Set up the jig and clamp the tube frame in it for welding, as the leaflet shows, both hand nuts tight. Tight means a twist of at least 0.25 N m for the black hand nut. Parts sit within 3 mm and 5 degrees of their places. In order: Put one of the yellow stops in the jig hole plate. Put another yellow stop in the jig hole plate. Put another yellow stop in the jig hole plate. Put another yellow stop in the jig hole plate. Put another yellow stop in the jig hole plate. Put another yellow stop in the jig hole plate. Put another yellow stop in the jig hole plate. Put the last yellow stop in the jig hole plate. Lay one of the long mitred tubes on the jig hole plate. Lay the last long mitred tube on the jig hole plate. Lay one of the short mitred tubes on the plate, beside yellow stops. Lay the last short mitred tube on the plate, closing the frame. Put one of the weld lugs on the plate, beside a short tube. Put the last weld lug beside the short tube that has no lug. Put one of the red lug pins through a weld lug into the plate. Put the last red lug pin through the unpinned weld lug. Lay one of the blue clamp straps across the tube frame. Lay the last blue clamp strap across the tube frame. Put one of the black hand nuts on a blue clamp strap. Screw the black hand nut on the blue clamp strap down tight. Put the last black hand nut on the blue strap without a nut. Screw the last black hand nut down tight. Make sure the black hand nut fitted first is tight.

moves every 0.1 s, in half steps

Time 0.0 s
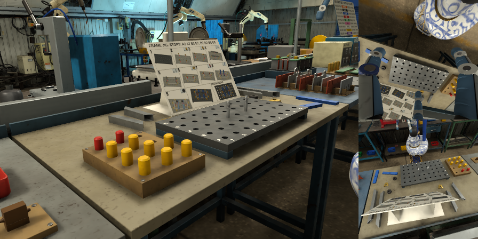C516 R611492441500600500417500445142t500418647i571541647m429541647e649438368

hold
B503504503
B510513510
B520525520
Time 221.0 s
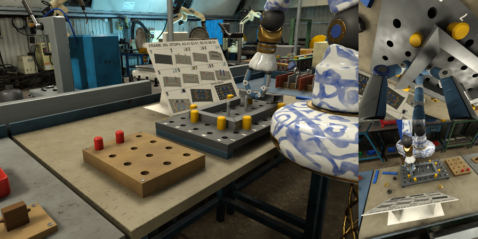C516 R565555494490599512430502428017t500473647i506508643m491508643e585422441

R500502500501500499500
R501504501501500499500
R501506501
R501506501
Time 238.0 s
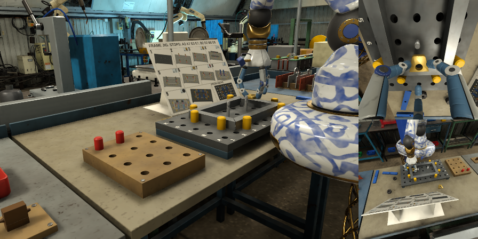C516 R565553490500600500479500598058t500475647i524514648m450529646e567424438

R500508500
hold
hold
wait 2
R501502501500502500500
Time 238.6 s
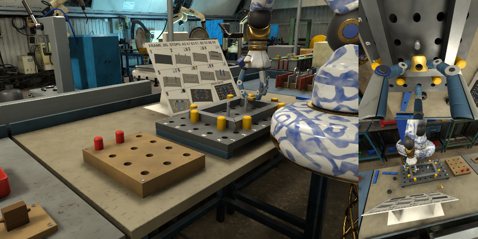C516 R565554490500600500479500598058t500475647i524514648m450529646e567425439

R504508501
R506514500500502500500
R506518500
R501520499
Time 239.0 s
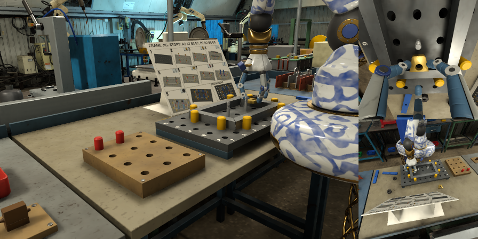C516 R566557490500600500480501598058t500475647i524514648m450529646e566426441

R499520499
R500516500
R500514500
R501510499
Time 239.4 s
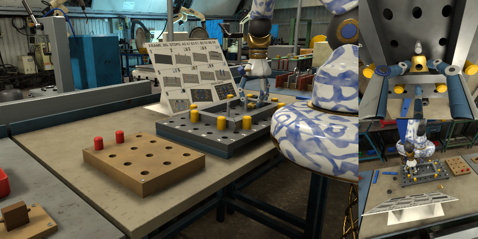C516 R566561490500600499480501598058t500475647i524514648m450529646e565428444

R501506499
hold
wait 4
R500500503
hold
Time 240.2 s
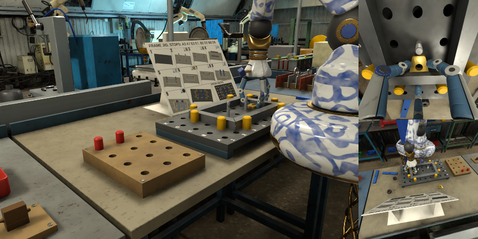C516 R566561490500600500480500598058t500475647i524514648m450529646e565428444

R500502503
R500504503
R500504503
R499504501
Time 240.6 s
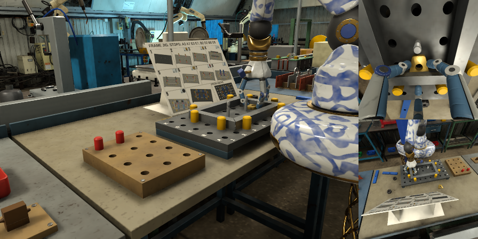C516 R566562490500600500480500598058t500475647i525514648m450529646e564429445

R500504500
R500498500
R500498500t500501499i495497497
Ri493496497
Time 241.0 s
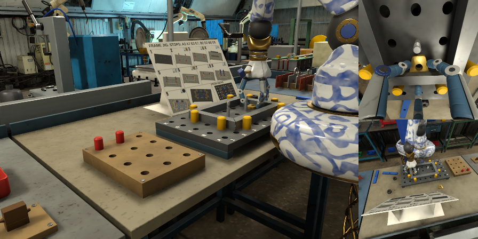C516 R566562490500600500480500598058t500475647i525514648m450529646e565429445

Rt500502498i491495496
Rt500505498i489493496
Rt500507498i488492495
Rt500503498i492493496
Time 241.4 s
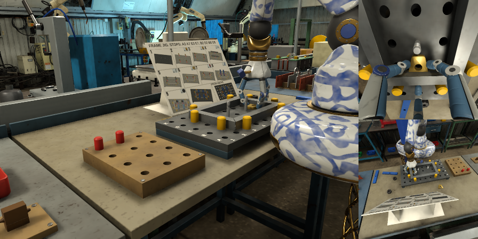C516 R566562490500600500480500598058t500473647i523514647m450529646e564429445

Rt500501498i495494496
Rt500500498i497494497
Rt500500498i499495497
Rt500501499i500497498
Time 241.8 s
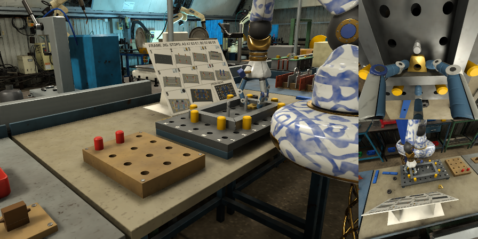C516 R566562490500600500480500598060t500470646i523512646m450529646e564429445

Rt500503501i501499500
hold
hold
hold
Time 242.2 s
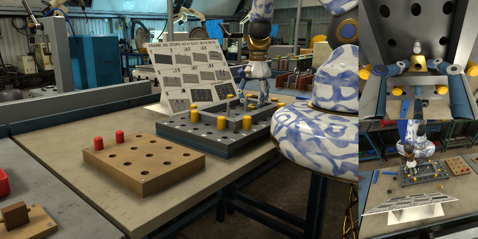C516 R566562490500600500480500598061t500471647i525513646m450529646e564429445

hold
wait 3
R499500501
R499500501500498500500
R499500501
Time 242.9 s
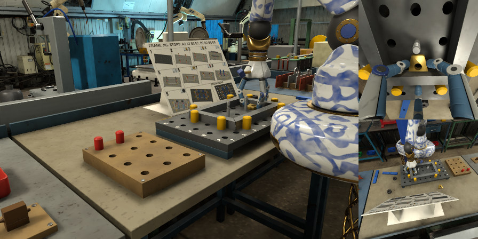C516 R566562491500600500479500598061t500471647i526513646m450529646e564429445

hold
hold
R500502500
hold
hold
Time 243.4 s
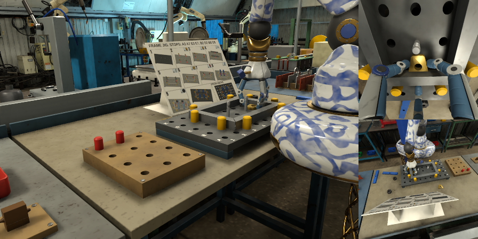C516 R566562491500600500479501598061t500471647i526513646m450529646e564429446

Rt500500499i498502501
Ri497503501
Ri496504501
R500502500
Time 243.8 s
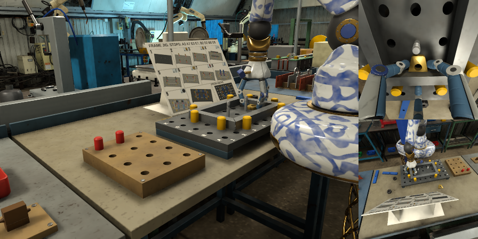C516 R566562491500600500479500598061t500471646i524515647m450529646e564429445

R500500500i498501500
Ri499500500
Rt500501501i501498500
Rt500502501i503496499
Rt500502501i504494498
Ri504494498
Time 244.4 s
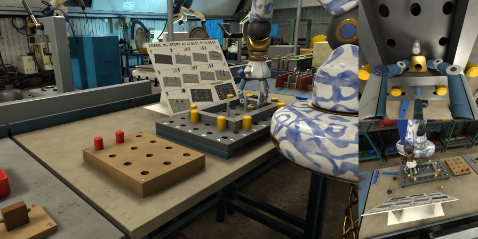C516 R566562491500600500479500598061t500472647i526513646m450529646e564429445

R500500500500498500500
R500500500500496500500t500501499i499499500
R500500500500494500500t500500498i495502500
R500500500500494500500i491505501
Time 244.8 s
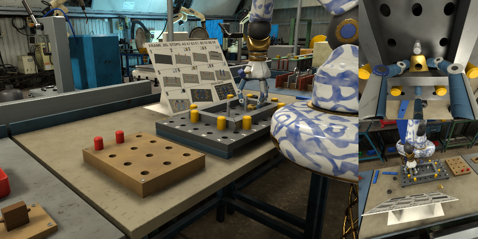C516 R566562491500600499477501597061t500472647i528512646m450529646e564429446

Rt500499498i489506501
Ri490505501
Ri494502500
Rt500501501i501498499
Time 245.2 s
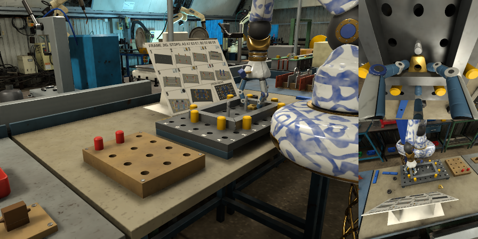C516 R566562491500600499475501597059t500470645i518518647m450529646e565429445

R500500500i507494499
Rt500501502i511494499
Rt500502502i511494498
Ri509496498
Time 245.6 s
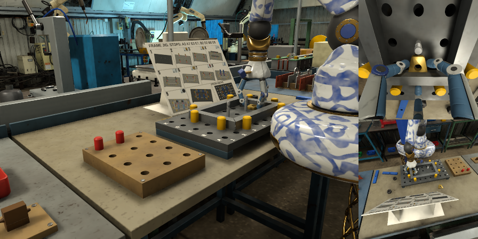C516 R566562491500600499475501597062t500471647i528512646m450529646e565429445

Rt500502500i500501500
Rt500492500i503508501
Rt500487499
Rt500487500i503505501
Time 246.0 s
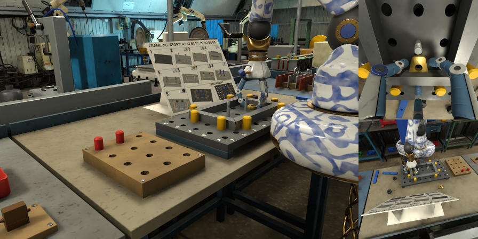C516 R566562491500600499475501597069t500465648i532516646m450529646e565429445

Rt500494500m500500501
Rt500501500
Rt500503499
Ri499501500
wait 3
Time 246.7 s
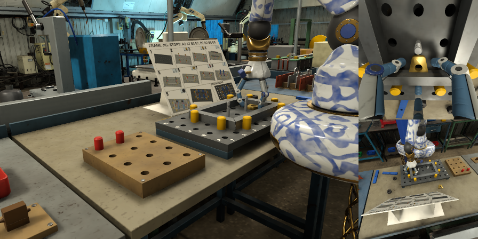C516 R566562491500600499475501597073t500462647i533519647m450529647e565429445

R500488500
R500476500
R500460500
R497448500500498500500
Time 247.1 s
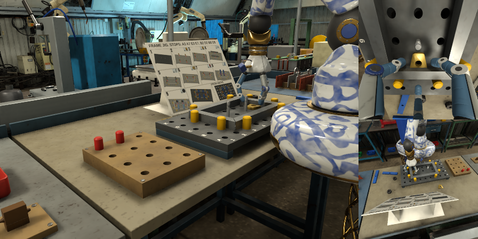C516 R566556491500600500475500597073t500462647i532519647m450529647e566427442

R487440499500492500500
R473442497500484500500
R456464495500474500500
R442486495499466499500
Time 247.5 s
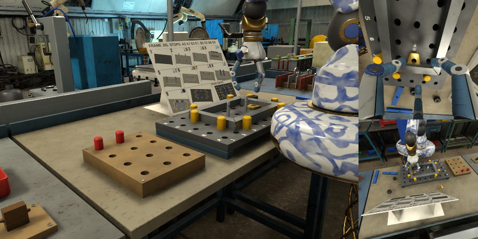C516 R559547490500600500462500592073t500462647i532519647m450529647e569422435

R436498493499462499500
R435500491500462500500
R436500490500462500500
R437500494499462501500
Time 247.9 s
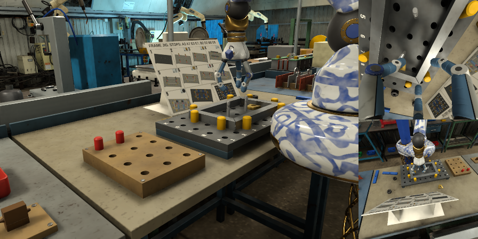C516 R546547489501600499438501579073t500462647i532519647m450529647e565424434

R436500493500462503500
R435502491500462503500
R436502493500462500500
R435502494500462500500
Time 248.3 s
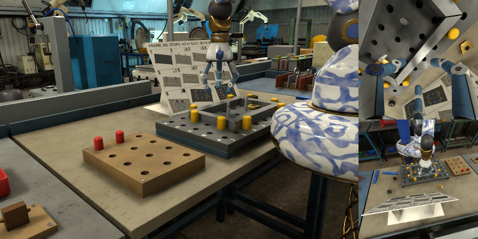C516 R532547488501600499419501558073t500462647i532519647m450529647e561426435

R435502494501462501500
R433502493500462503500
R436502493499462501500
R437500494500462500500
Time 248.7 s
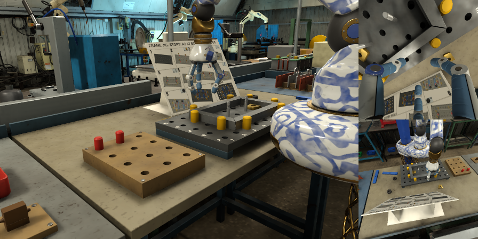C516 R518547487501600499406501534073t500462647i532519647m450529647e555429436

R439500493501462501500
R437500491501464501500
R436500493500464500500
R435502494499462501500
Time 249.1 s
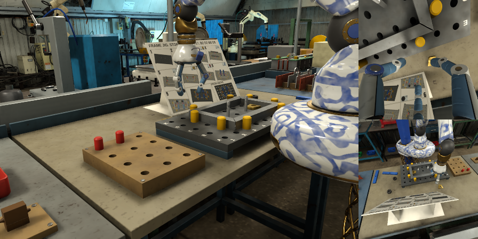C516 R504547486501600500400501508073t500462647i532519647m450529647e550433438

R435506497500464503500
R438514500501468501500
R444532508500478500500
R454550518499488501500
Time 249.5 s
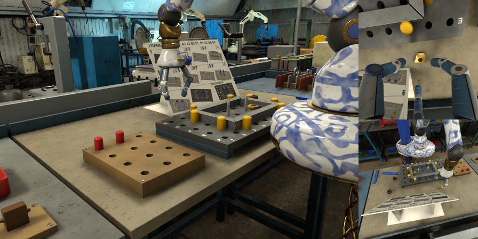C516 R492552487501600499401501488073t500462647i532519647m450529647e543440441

R470556518
R481554512
R492546506
R497540506
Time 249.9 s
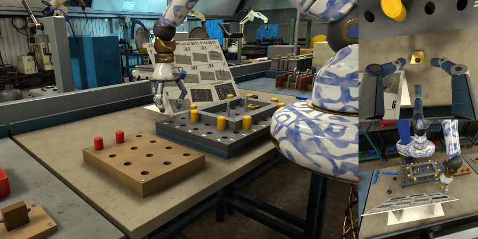C516 R488563490500600499401500487073t500462647i532519647m450529647e537448446

R500528503
R499520501
hold
hold
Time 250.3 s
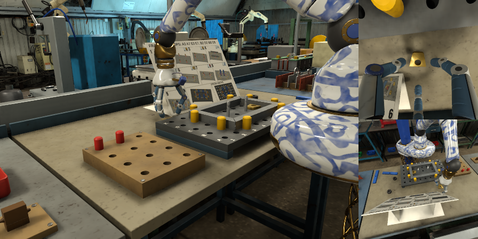C516 R488566490500600499401500487073t500462647i532519647m450529647e536451447

hold
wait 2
R501502501
R501506501500502500500
R500510503500504500500
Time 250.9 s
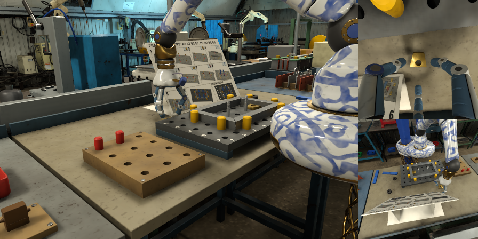C516 R488567490500600499401500488073t500462647i532519647m450529647e536451447

R499510504
R500510503500504500500
R500510500
R500510500
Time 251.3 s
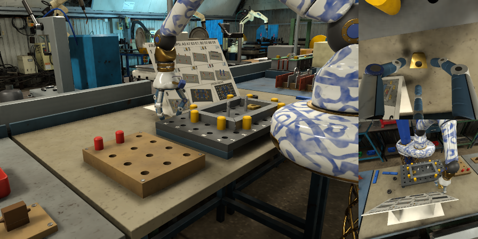C516 R488569491500600499401500490073t500462647i532519647m450529647e535452448

R500510500
R500510500
R501510499
R501510499
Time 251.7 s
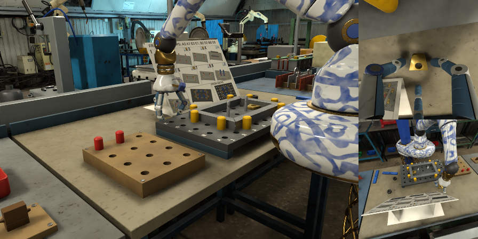C516 R488572491500600499401500490073t500462647i532519647m450529647e535453448

R500512500
R499512501
R500500500m499500500
Ri500499500m498501500
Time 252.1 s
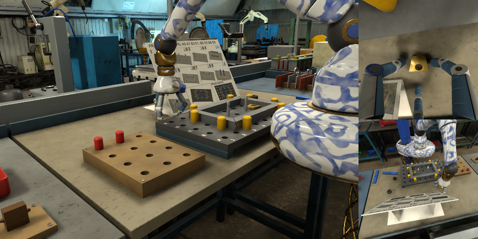C516 R488572491500600499401500490073t500462646i532519647m450529647e534454448

Rm497502500
Rm498501500
Rm499501500
hold
Rt500502500i498500500
Rt500511500i491495500m502500500
Rt500511500m502499500
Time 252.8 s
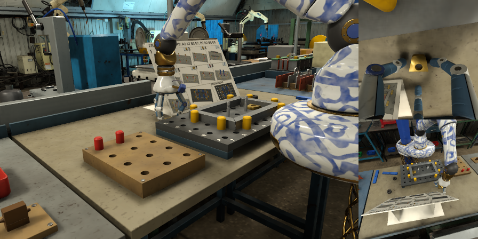C516 R488572491500600499401500490070t500466647i530517647m449529647e534454448

Ri493496500m503499500
Rm503498500
Rt500502500i495497500
Rt500504500i493496499m500499500
